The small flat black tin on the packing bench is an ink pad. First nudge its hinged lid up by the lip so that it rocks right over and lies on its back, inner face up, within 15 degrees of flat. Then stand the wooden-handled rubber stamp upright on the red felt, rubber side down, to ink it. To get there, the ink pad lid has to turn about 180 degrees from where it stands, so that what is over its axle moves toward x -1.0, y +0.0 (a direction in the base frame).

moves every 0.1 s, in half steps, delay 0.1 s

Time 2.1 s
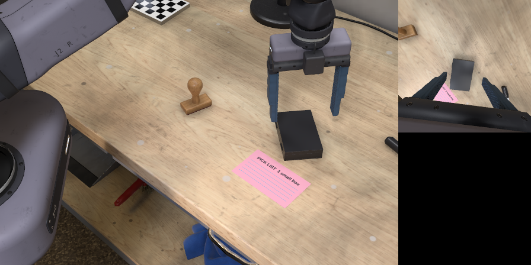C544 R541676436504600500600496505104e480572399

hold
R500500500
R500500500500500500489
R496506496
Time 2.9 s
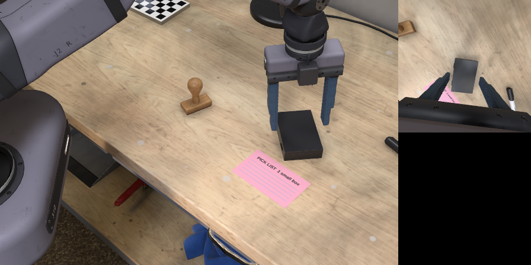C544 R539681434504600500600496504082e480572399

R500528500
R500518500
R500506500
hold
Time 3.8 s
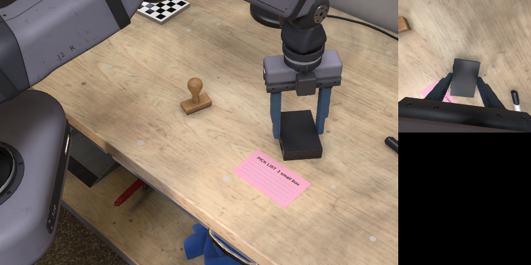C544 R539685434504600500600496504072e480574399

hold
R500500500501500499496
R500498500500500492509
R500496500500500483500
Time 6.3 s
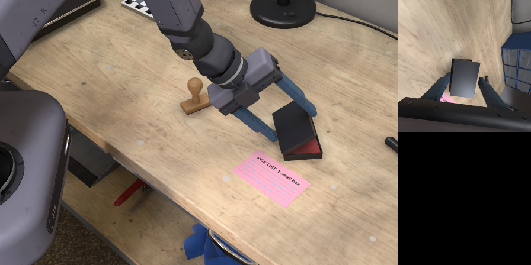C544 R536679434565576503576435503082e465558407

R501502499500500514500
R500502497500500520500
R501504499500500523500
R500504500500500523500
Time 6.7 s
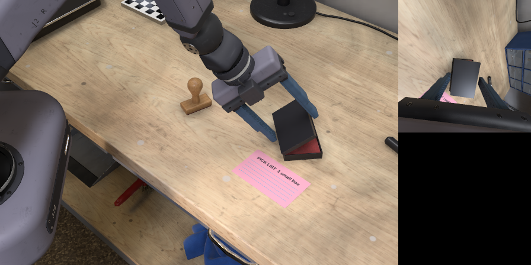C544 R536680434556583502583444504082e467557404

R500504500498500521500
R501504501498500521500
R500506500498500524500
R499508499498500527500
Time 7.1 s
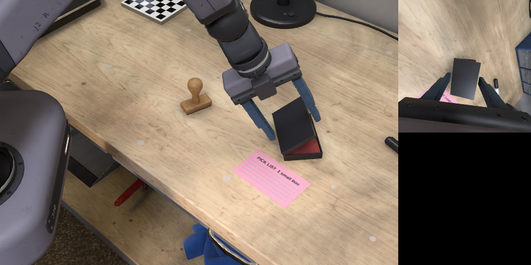C544 R537680434542591501591458503082e470558401

R497508500498498530500
R496508501499498534500
R496510501501500535500
R494510503499500534491
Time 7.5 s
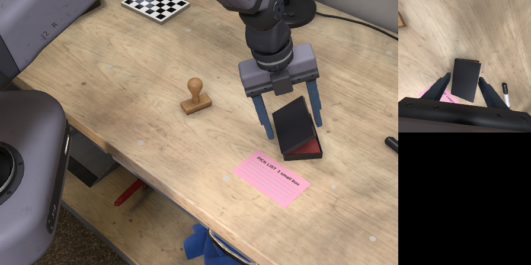C544 R537682434520598500598480504082e476565400

R494508503499498531500
R493504501500498523490
R493502498501500510500
R493500498500500503494
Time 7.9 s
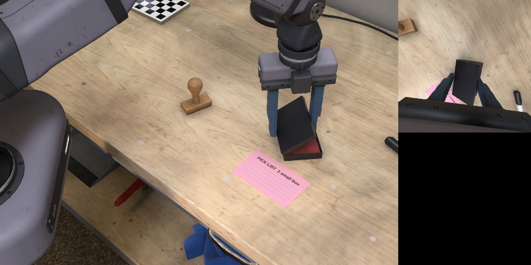C544 R536683434501600500600499505064e480572399

R490500498
R489500500500500500491
R487498501
R486492500500500500487
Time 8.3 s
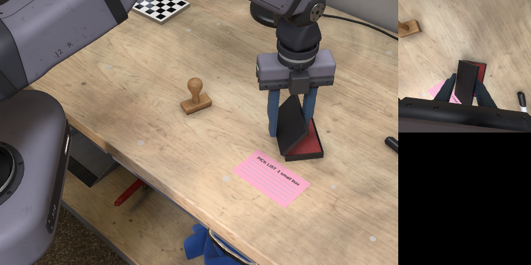C544 R533683434500600500600500505049e479571399

R484484501
R484476498500500500486
R487466498
R489462500500500500491
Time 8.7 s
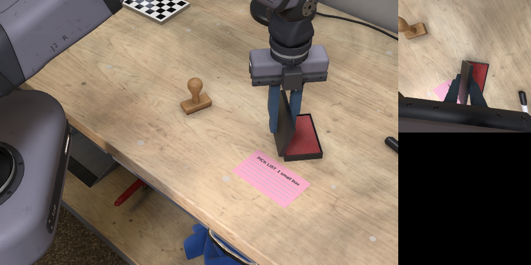C544 R530680434500600500600500505022e477567399

R492464500
R487470498500500500525
R472478499
R459490498
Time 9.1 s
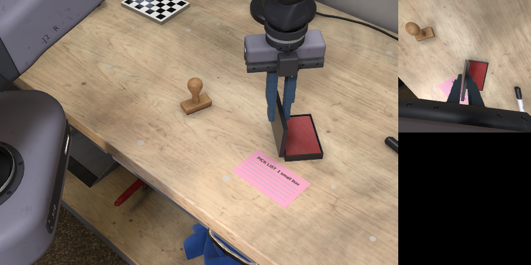C544 R527672434500600500600500505038e473558397

R459502498
R463512499
R466520499
R468526498
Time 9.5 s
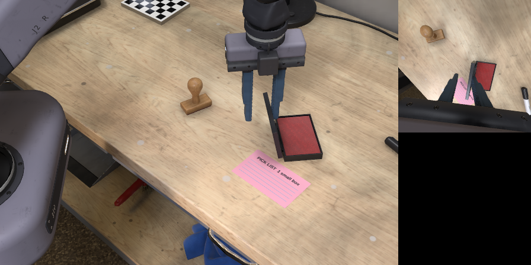C544 R519673433500600500600500505038e470555398

R472530499
R477532500
R483536500
R487536498
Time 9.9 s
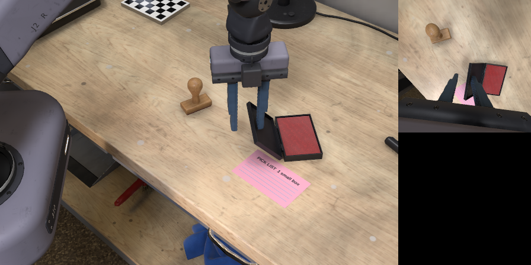C544 R513680433500600500600500505038e469556400

R493534498
R497528500
R500522500
R501514501
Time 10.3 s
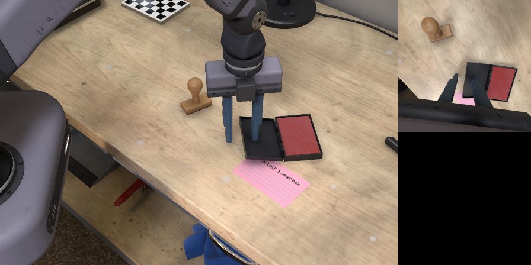C544 R511686433500600500600500505038e471559401

hold
hold
hold
R503482500
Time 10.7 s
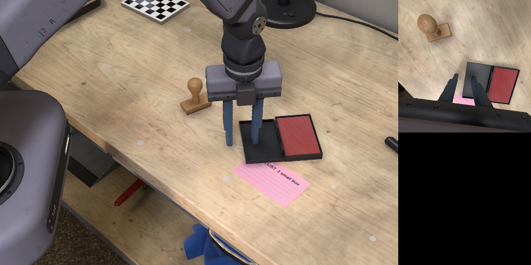C544 R512688433500600500600500505038e471560401

R501462501
R493438510
R481422521500500500512
R468416536
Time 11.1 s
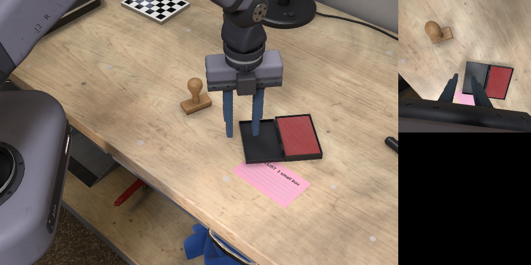C544 R511678435500600500600500505038e466552399

R457424547499500501518
R445446561
R436472572500500500508
R436496572
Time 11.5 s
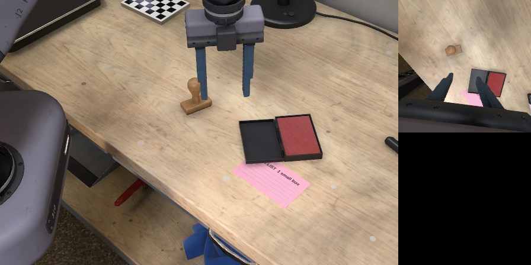C544 R502664444500600500600500505067e459547401

R444510565
R459514550
R472512532
R487506515501500501500
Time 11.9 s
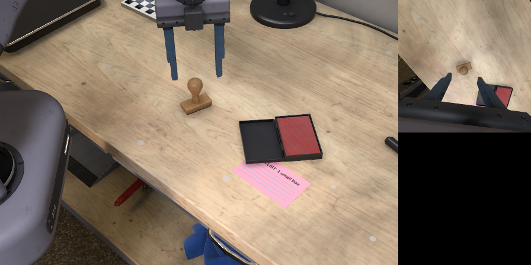C544 R490665459501600500600499505075e453550409

R496502504
hold
hold
R503518500500500500494
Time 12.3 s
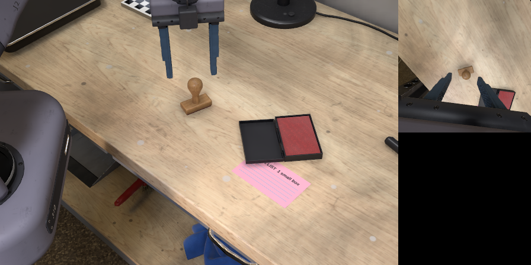C544 R488666460500600500600500505075e453550409

R504536501500500500482
R503546503
R503550503500500500491
R501544501
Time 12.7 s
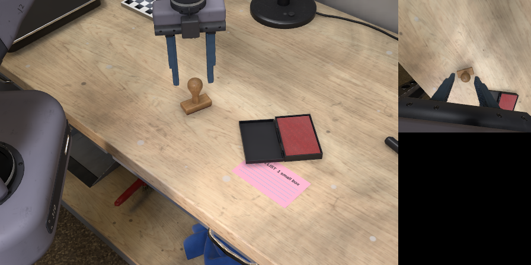C544 R489673460500600500600500505048e455555412

R500534500
R500518500
hold
hold
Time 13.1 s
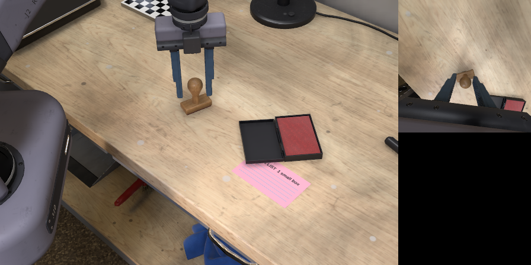C544 R489680460500600500600500505048e456558413

R500500500500500500476
hold
hold
hold
hold
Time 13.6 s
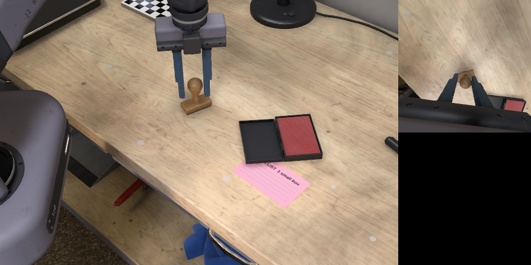C544 R489680460500600500600500505030e456558413

hold
hold
R500500500500500500491
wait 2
R506482497
R514460492500496500500
R530440482500486500500
R546434475500476500500
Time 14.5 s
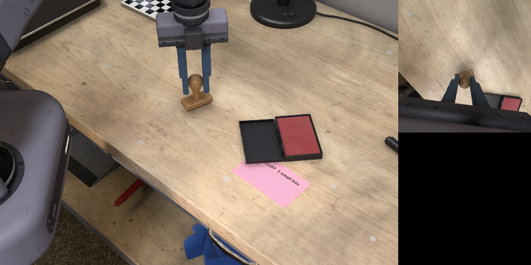C544 R491674459500600500600500507030e457554410

R563450467500460500500
R573474460500448500500
R574490459499444501500
R576498461499444499500
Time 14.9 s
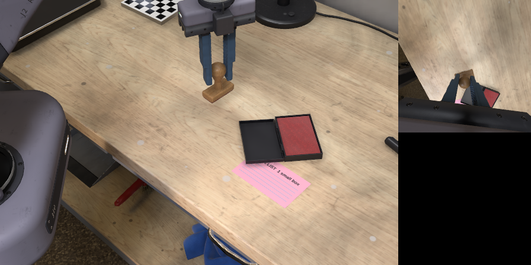C544 R505665452500600500592500539030e462553404

R576500461500442497500
R573500460500442500500
R574500459500442500500
R576506461500444497500
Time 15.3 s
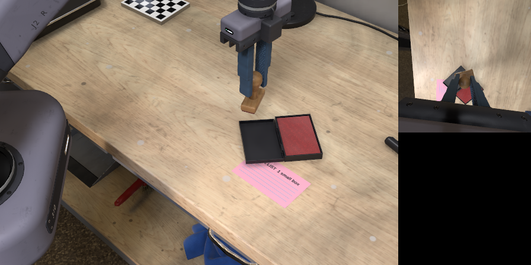C544 R522665443499600500567501574030e471558400

R570520463500452497500
R563534467500460500500
R547538477500474500500
R530534485501488499500
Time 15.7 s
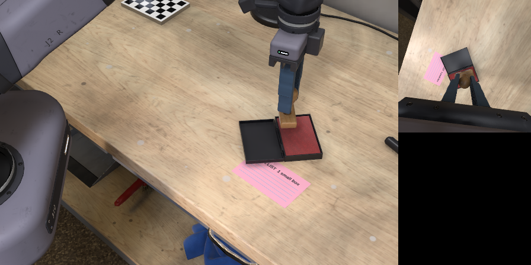C544 R536670435499600500539500592030e479568398

R513520493500496497500
hold
hold
hold
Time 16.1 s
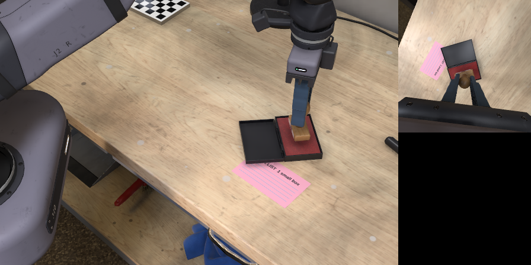C544 R539674434500600500536500593030e480570398

hold
R500502500
R500506500
R500510500500502500500
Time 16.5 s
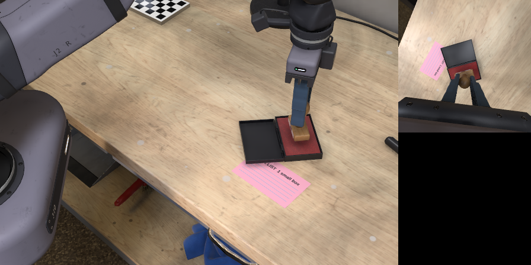C544 R539674434500600500536500593030e480570398

R501512499
R500510500
R500510500
R500510500
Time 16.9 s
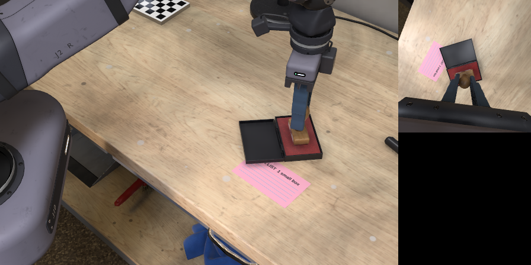C544 R539676434500600500536500593030e480571398

R500500500
hold
R500500500
hold
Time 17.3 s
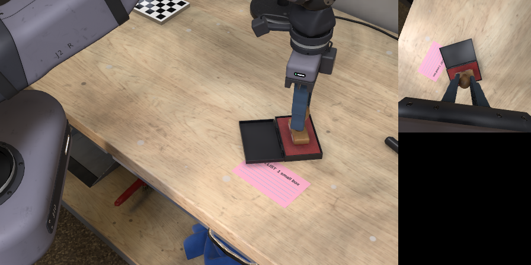C544 R539676434500600500536500593030e480571398

hold
hold
R500500500500500500530
hold
hold
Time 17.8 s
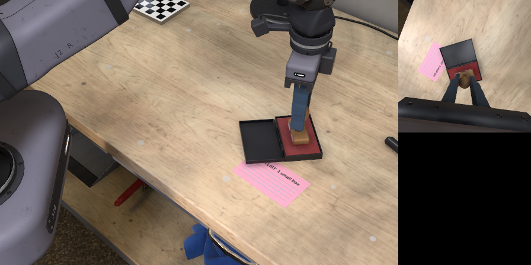C544 R539676434500600500537500593048e480571398

hold
R500498500500500500513
R500482500
R500458500500500500526
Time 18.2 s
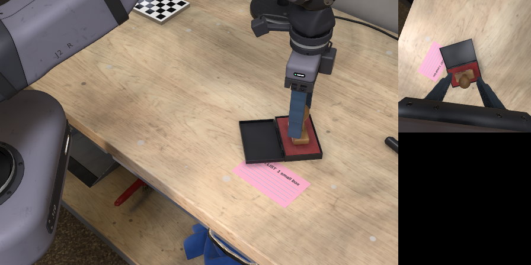C544 R539676434500600500537500593073e480570398

R500432500
R499414499500500500511
R500422500
R500446500
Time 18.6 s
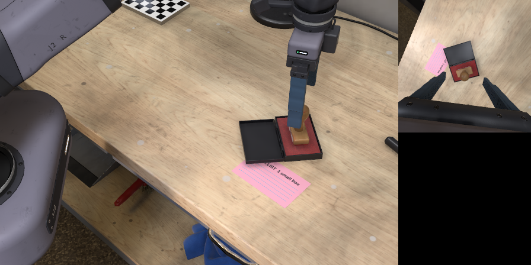C544 R539663434500600500537500593110e478564396

R500472500
hold
hold
hold
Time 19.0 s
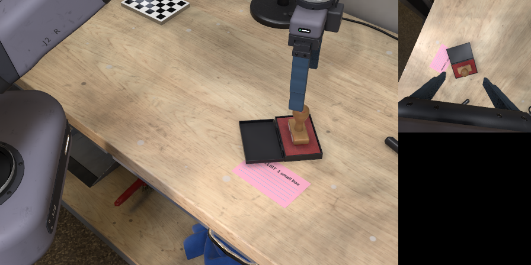C544 R539655433500600500537500593110e476561395

hold
hold
hold
hold
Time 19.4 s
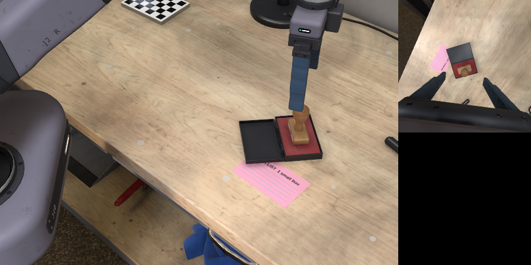C544 R539655433500600500537500593110e476561395

hold
hold
hold
hold
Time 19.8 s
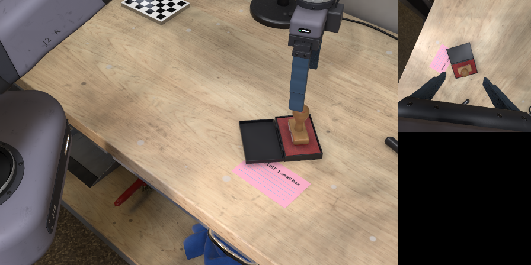C544 R539655433500600500537500593110e476561395

done
